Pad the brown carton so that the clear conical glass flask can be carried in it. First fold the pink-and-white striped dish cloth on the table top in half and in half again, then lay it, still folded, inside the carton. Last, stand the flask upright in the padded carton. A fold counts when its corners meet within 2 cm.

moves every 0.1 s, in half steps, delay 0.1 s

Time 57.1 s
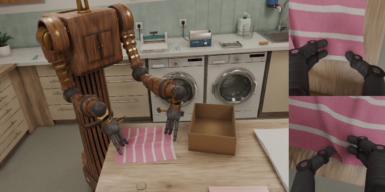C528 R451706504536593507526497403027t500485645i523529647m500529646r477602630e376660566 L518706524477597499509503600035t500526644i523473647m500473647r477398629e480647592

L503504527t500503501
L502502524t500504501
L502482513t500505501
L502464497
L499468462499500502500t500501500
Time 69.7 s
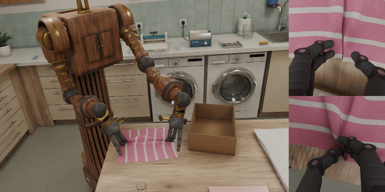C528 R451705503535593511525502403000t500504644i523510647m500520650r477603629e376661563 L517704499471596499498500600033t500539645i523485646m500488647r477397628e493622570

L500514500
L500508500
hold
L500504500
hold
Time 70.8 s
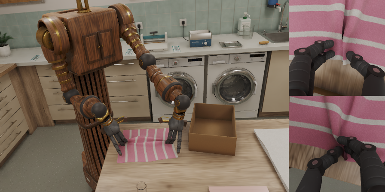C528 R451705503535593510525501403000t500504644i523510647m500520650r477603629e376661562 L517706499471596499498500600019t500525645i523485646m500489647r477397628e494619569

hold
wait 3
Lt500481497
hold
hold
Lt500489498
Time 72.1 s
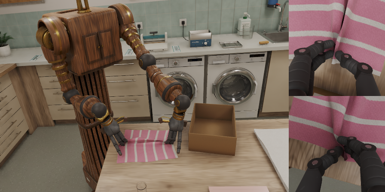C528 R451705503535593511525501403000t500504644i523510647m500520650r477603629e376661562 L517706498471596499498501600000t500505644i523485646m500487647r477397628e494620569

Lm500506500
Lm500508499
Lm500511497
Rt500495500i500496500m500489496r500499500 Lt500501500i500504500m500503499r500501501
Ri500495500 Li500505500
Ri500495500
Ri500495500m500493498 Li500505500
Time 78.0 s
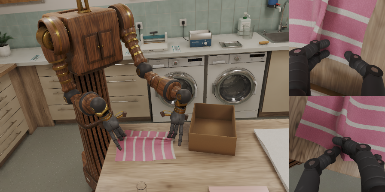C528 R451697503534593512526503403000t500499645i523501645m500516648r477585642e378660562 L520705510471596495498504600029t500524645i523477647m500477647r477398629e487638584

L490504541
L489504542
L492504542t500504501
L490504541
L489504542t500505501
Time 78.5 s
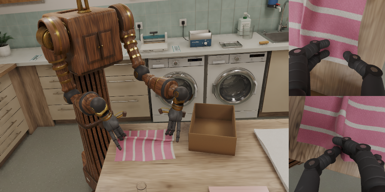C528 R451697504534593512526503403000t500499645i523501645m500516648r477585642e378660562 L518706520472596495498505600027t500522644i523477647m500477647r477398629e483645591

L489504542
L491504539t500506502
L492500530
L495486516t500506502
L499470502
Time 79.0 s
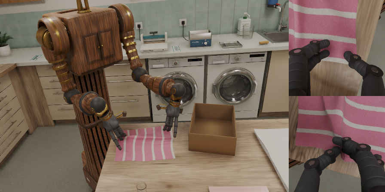C528 R451697504534593512526503403000t500499645i523501645m500516648r477585642e378660562 L515705530472596495498504600031t500526645i523477647m500477647r477398629e478651600

L500466472t500499500
L499476446502500501500
L499490430504500500500t500497499
L499498423504500500500
L498500425
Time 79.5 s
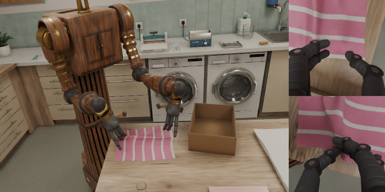C528 R451697504534593512526503403000t500499645i523501645m500516648r477585642e378660562 L515700518471596497498502600031t500526645i523477647m500477647r477398629e482642586

L499500430501500498500
L501500447501500498500
L498500464
L499500483
hold
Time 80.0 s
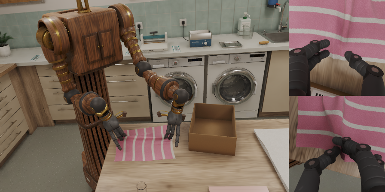C528 R451697504534593512526503403000t500499645i523501645m500516648r477585642e378660562 L515700503471596499498500600030t500525645i523477647m500477647r477398629e487631575

hold
hold
hold
Lt500511500i500508500m500510500r500499499
hold
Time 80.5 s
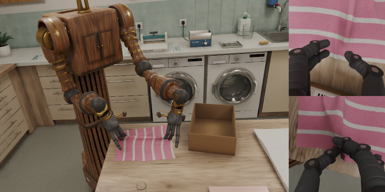C528 R451697504534593512526503403000t500499645i523501645m500516648r477585642e378660562 L515700503471596499498501600030t500526645i523478647m500479647r477397629e487632576

Lm500510500
hold
hold
hold
hold
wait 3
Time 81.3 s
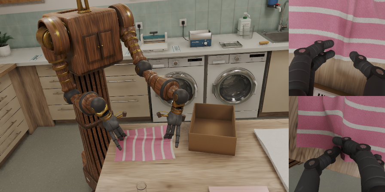C528 R451697504534593512526503403000t500499645i523501645m500516648r477585642e378660562 L515700503472596499498501600029t500536645i523485647m500489647r477397628e487632576

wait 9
L501500503503500499500t500492500i500502500m500499500r500501501
L501500505504500500500t500488500
L500502507t500488500i500502500
L499502509t500488500
L499502506t500488500
R500498500 L500504504t500496499i500504499m500503499r500501501
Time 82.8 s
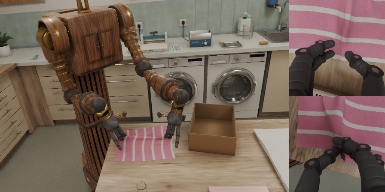C528 R451697504534593512526503403000t500499645i523501645m500516648r477585642e378660562 L515701504471596500498499600017t500523645i523487646m500488647r477397629e487632576

L501504503t500488495i500511496m500510496r500504503
L500504500t500497500i500501500m500501500r500499500
L500502500t500490497i500505498m500505498r500502502
L500502500t500502502i500494502m500494502r500498498
Lt500501501r500499499
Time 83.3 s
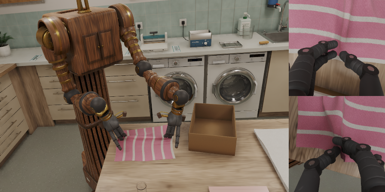C528 R451697504534593512526503403000t500499645i523501645m500516648r477585642e378660562 L515702505471596500498499600002t500512643i523493645m500493645r477399630e487632576

Lt500502502
hold
hold
hold
L499502502t500502500i500498500m500498500
L499504502t500506500i500494500m500494500
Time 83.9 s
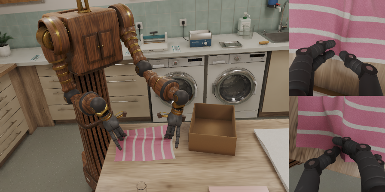C528 R451697504534593512526503403000t500499645i523501645m500516648r477585642e378660562 L515702505471596500498499600009t500514645i523488646m500488647r477397629e487632576

L501506503
L501506503
L499506502
L498508503
L499510502
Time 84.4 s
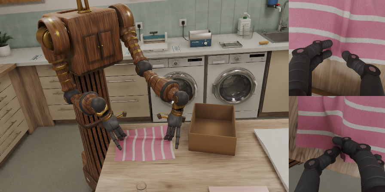C528 R451697504534593512526503403000t500499645i523501645m500516648r477585642e378660562 L515704505471596500498499600020t500520645i523482646m500482647r477397629e487632576

L500512500
L500510500
L500508500
hold
hold
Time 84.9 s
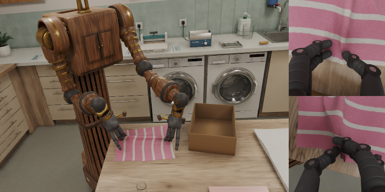C528 R451697504534593512526503403000t500499645i523501645m500516648r477585642e378660562 L515706505471596500498499600020t500520645i523482646m500482646r477397629e488631576

Lm500499500
L499508502
hold
hold
Lm500499501
hold
hold
Lt500500501
Lm500498501
hold
hold
Lt500501501
hold
hold
L499508502500500500500m500498501
hold
Lt500501500
hold
hold
Lt500501500
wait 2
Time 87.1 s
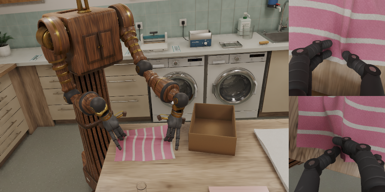C528 R451697504534593512526503403000t500499645i523501645m500516648r477585642e378660562 L515706505472596500498499600020t500520645i523482646m500482647r477397629e488632576

Lm500497501
L499504502
L499496502
L499486502t500501501m500497501
L500480500m500499500
L500484496t500499500m500501499
L500490493m500502499
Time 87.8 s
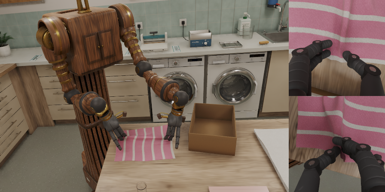C528 R451697504534593512526503403000t500499645i523501645m500516648r477585642e378660562 L515703505472596500498499600024t500521646i523482646m500480647r477397629e487633577

L499498490t500499499
L500506493
L499514497
L500516500
L500514500
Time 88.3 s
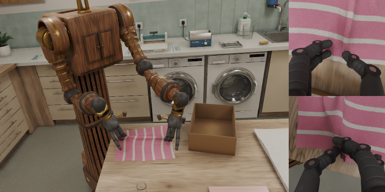C528 R451697504534593512526503403000t500499645i523501645m500516648r477585642e378660562 L515705503471596501498499600021t500520645i523482646m500481647r477397629e488630575

L500512500
L500510500
hold
Lt500500501
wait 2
Lt500490500r500499499
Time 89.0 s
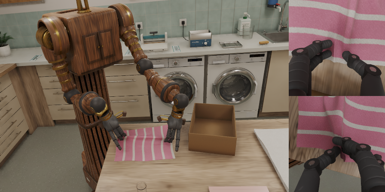C528 R451697504534593512526503403000t500499645i523501645m500516648r477585642e378660562 L515706503472596501498499600020t500520645i523482646m500482646r477397629e490628574

Lt500485500
L500510500500500500500m500500501
L500510500
hold
hold
Lt500499500m500499500
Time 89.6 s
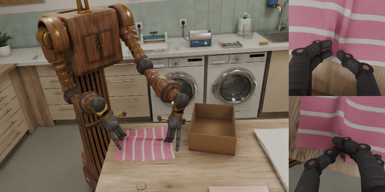C528 R451697504534593512526503403000t500499645i523501645m500516648r477585642e378660562 L516706503472596501498498600008t500507645i523482646m500482647r477397628e490628574

Lm500498500
Lt500501501m500497501
Lm500497501
Lm500497501
hold
Lt500511500m500501500
Lt500513499m500501500
Lt500511497
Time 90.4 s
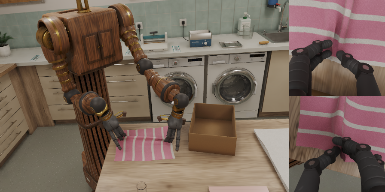C528 R451697504534593512526503403000t500499645i523501645m500516648r477585642e378660562 L516706503472596501498499600011t500511644i523482646m500482646r477396628e490628574

Lt500512497m500499500
Lt500516499
Lt500507502m500498501
Lt500500503
Lt500495503
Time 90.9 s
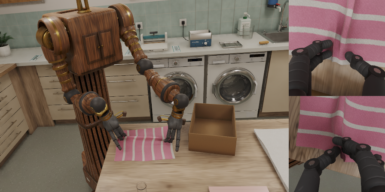C528 R451697504534593512526503403000t500499645i523501645m500516648r477585642e378660562 L515706503472596500498499600026t500526644i523482646m500482646r477396628e489629574

Lt500493502
Lt500490502
Lt500488501
Lt500487500
L498512496t500487498
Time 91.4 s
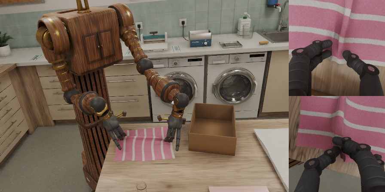C528 R450697504534593511526502403000t500499645i523501645m500516648r477585642e378660562 L516705504472596502498498600020t500519647i523482646m500481647r477396628e490628574

Lt500490496
Lt500496495
Lt500503495
L497508501497500501500t500511496
L498506503493500500500t500511501
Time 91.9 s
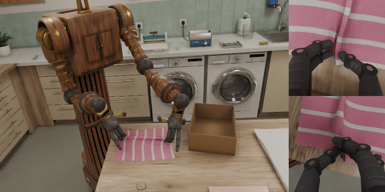C528 R451697504534593512526503403000t500499645i523501645m500516648r477585642e378660562 L516706503472596500498499600014t500515642i523482646m500483645r477396628e489629574

L500504504491500499500t500506503
hold
Lt500500504
Lt500501505
Lt500501505
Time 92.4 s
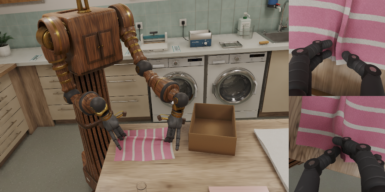C528 R451697504534593512526503403000t500499645i523501645m500516648r477585642e378660562 L516705503472596497498503600020t500519645i523482646m500481647r477396628e488632576

Lt500503505m500501500
L496510502t500504503m500509500
Lt500505501
Lt500506498m500509500
Lt500508496
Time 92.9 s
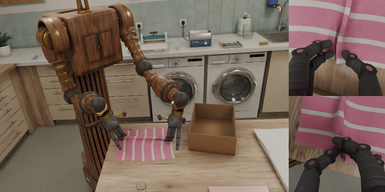C528 R451697504534593512526503403000t500499645i523501645m500516648r477585642e378660562 L516705503472596497498503600012t500519647i523482646m500489647r477396628e488632576

Lt500510496
Lt500510495
Lt500508498
Lt500501501
Lt500495503
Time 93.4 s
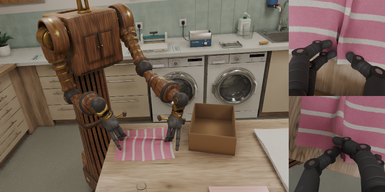C528 R451697504534593512526503403000t500499645i523501645m500516648r477585642e378660562 L516706503472596496498503600019t500528642i523482646m500492647r477396628e488632576

Lt500493503
Lt500491503
Lt500488503
Lt500488502
Lt500485500
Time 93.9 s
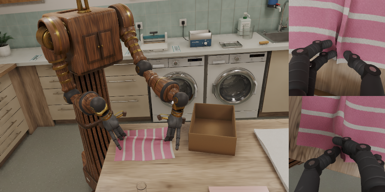C528 R451697504534593511526502403000t500499645i523501645m500516648r477585642e378660562 L516705504472596497498502600011t500520647i523482646m500492647r477396628e488632576

Lt500487498
Lt500491496
Lt500499495
Lt500510496
Lt500510496
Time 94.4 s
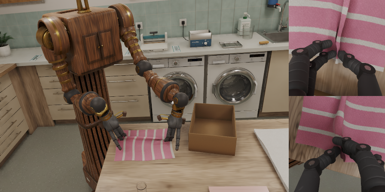C528 R451697504534593512526503403000t500499645i523501645m500516648r477585642e378660562 L516706503472596497498503600002t500513643i523482646m500493646r477396628e488632576

Lt500515498
Lt500507502m500498501
L499500502t500501503i500504500m500492500r500501501
L499484502t500502503i500501500m500501500
L500464504t500490498i500510497m500511496r500503503
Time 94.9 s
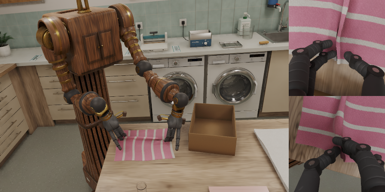C528 R451697504534593512526503403000t500499645i523501645m500516648r477585642e378660562 L515705503472596497498503600015t500523644i523483646m500490646r477397628e488632577

L502456520t500480492i500517493m500522491r500506505
L504462540499500502500t500472486i500523489m500525487r500506505
L507480562497500501500t500501503i500495503m500485504r500498499
L509500575497500501500t500503504
L508522561
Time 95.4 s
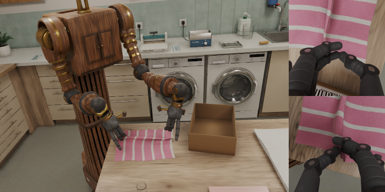C528 R451697504534593512526503403000t500499645i523501645m500516648r477585642e378660562 L517697516472596495498505600004t500514643i523492644m500492645r477399631e483643588

L506538534m500493501
L503540515500500500500
L499534506
L496520514
L493506528
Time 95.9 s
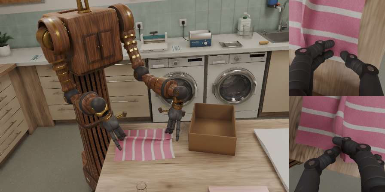C528 R451697503534593512526503403000t500499645i523501645m500516648r477585642e378660562 L518706521472596494498505600011t500514644i523486647m500486646r477398629e482647593

L490504536
L492504537t500503502
L493504535t500504502
L493504535t500505502
L493504535t500506502
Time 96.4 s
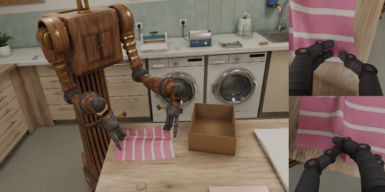C528 R451697504534593512526503403000t500499645i523501645m500516648r477585642e378660562 L516706530472596494498506600010t500513644i523486647m500486646r477398629e479651599

L492502533
L495486520t500507502
L499470502
L500468472502500501500t500501500
L498476448506502501500t500498500
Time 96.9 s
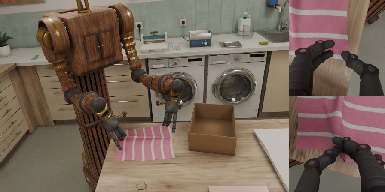C528 R451697504534593512526503403000t500499645i523501645m500516648r477585642e378660562 L515702534472596494498505600016t500519646i523486647m500486646r477398629e477653604

L498488432506502501500t500497499
L501500424506500501500
L502504427507498500500
L501502431505500499500
L499500446503500499500
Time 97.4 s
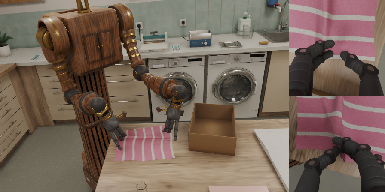C528 R451697503534593512526503403000t500499645i523501645m500516648r477585642e378660562 L515700515471596501498498600013t500516645i523486647m500486646r477398629e482642586

L500500465501500498500
L499500483
hold
hold
hold
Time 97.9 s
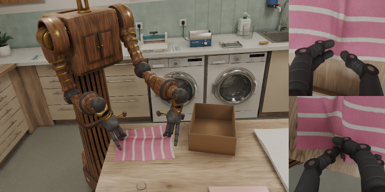C528 R451697504534593512526503403000t500499645i523501645m500516648r477585642e378660562 L515700508471596502499497600013t500516645i523486647m500486646r477398629e485635578

hold
L500510496
L501520491
L501520494
L501516498
